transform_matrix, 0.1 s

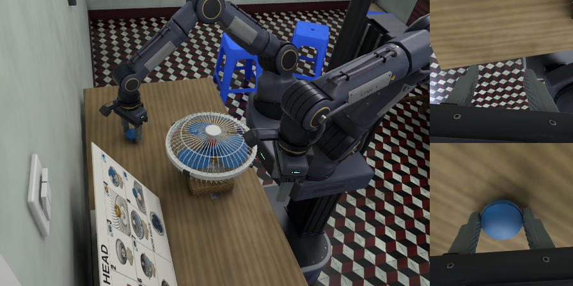R 583 -122 826, 0 0 -100, 58 -81 0, 50. L 302 361 1071, 0 0 -100, -24 -97 0, 55. Base. Camera 623 794 1678, -25 -67 -70, -96 27 9
right matrix: 0.812 0.584 0.001 0.583 0.584 -0.812 -0.004 -0.122 -0.001 0.004 -1.000 0.826; gripper: 0.050
left matrix: 0.970 -0.244 -0.001 0.302 -0.244 -0.970 -0.001 0.361 -0.001 0.001 -1.000 1.071; gripper: 0.055
base: 0.000 0.000 0.000

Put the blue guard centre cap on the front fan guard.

right matrix: 0.811 0.584 0.002 0.579 0.584 -0.811 -0.003 -0.117 0.000 0.004 -1.000 0.861; gripper: 0.031
left matrix: 0.970 -0.244 -0.001 0.302 -0.244 -0.970 -0.001 0.361 0.000 0.001 -1.000 1.071
